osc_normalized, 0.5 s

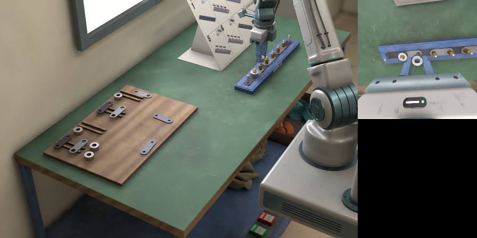R 447 -377 80, 0 1 -100, 0 -100 -1, 28. Base. Camera -254 1257 1058, 44 -69 -58, -85 -53 -2

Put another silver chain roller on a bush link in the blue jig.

[-0.003, -0.017, -0.016, 0.000, 0.000, 0.000, 0.70, 0.000, 0.000, 0.000]
